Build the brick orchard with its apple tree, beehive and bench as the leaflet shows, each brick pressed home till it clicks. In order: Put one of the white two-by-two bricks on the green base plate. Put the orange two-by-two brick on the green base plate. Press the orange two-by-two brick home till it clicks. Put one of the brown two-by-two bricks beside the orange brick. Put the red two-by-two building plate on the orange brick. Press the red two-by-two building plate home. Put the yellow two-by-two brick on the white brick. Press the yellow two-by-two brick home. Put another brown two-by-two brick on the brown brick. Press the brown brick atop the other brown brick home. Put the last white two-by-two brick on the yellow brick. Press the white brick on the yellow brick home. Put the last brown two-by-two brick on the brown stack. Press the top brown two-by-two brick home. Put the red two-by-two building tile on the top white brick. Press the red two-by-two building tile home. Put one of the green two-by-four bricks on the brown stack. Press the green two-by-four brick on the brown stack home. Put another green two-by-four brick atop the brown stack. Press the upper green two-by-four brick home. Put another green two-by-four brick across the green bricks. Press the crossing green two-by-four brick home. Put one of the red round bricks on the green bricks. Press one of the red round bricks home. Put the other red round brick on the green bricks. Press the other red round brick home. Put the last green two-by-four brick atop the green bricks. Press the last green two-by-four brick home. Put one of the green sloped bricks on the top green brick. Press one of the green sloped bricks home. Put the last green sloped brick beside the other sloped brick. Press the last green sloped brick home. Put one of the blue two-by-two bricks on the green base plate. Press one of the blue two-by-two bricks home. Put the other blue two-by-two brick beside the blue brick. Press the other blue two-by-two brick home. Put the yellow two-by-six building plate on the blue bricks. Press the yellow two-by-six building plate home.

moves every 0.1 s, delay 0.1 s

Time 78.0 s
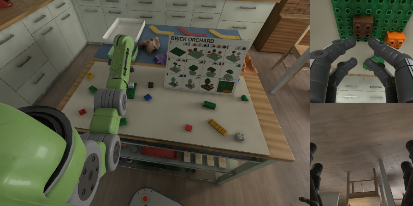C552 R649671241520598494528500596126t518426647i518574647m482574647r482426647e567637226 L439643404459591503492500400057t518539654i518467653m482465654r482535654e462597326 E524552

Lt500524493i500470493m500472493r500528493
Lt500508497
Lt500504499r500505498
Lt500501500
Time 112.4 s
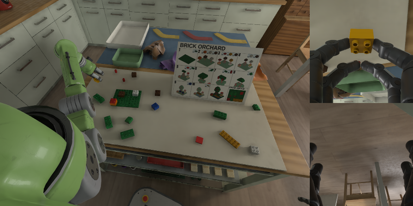C552 R649672241520598494528500596126t518426647i518574647m482574647r482426647e567638226 L421642412518591537411499545027t518521646i518478646m482491642r482508642e437604319 E524552

L565490477499487499500
L565493477499487499500
L565495477499487499500
L565497477499487499500
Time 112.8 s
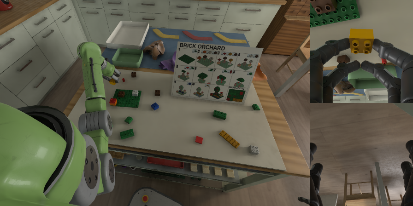C552 R649672241520598494528500596126t518426647i518574647m482574647r482426647e567638226 L447639403510591540404499527027t518521646i518478646m482491642r482508642e452611307 E524552

L563501478499487499500
L552508482499489499500
L539514486499491499500
L522515492500495499500
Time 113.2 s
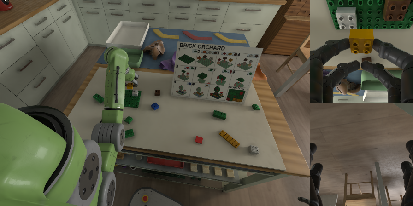C552 R649672241520598494528500596126t518426647i518574647m482574647r482426647e566638226 L469641395504591540401500510027t518521646i518478646m482491642r482507642e462615299 E524552

L509513496
L501507498500500500500
hold
hold
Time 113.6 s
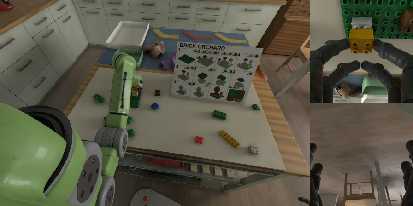C552 R649672241520598494528500596126t518426647i518574647m482574647r482426647e567638226 L471645394503591541400500509027t518521646i518478646m482491642r482507642e463616297 E524552

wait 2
L499500500
hold
L499500500
hold
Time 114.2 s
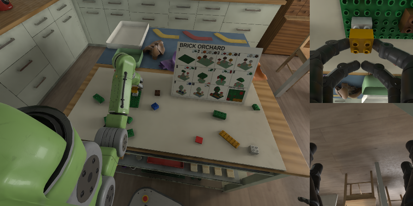C552 R649672241520598494528500596126t518426647i518574647m482574647r482426647e567638226 L471645395503591541400500509027t518521646i518478646m482491642r482507642e463616298 E524552

L499500499
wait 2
L499501499500499500500
L499503499
L500503499
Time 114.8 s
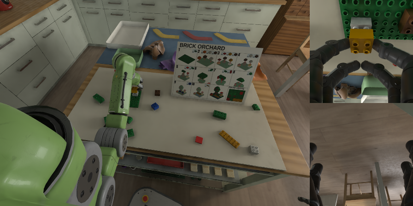C552 R649672241520598494528500596126t518426647i518574647m482574647r482426647e567638226 L471646395503591540400500508027t518521646i518478646m482491642r482507642e463617297 E524552

L500502499
L500503499
L500503499
L499502499
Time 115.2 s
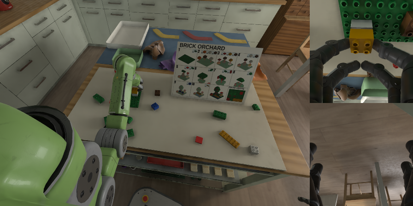C552 R649672241520598494528500596126t518426647i518574647m482574647r482426647e567638226 L471647395503591541400500508027t518521646i518478646m482491642r482507642e463617297 E524552

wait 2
Lt500492498i500511497
Lt500497499i500504499
Lt500501500i500499500m500499500r500501500
Lt500501500i500499500m500498500r500502500
Lt500502500i500498500m500497500r500503500
L500499500t500502500i500498500m500497500r500503500
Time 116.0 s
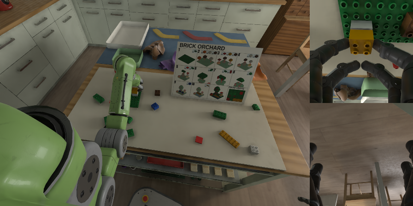C552 R649672241520598494528500596126t518426647i518574647m482574647r482426647e567638226 L471648394503591540400500508030t518522647i518476647m482490642r482509642e463617297 E524552

Lt500505500i500495500m500492502r500508502
Lt500504500i500496500m500488503r500513503
L499499499i500499500m500488503r500513503
Lm500491502r500510502
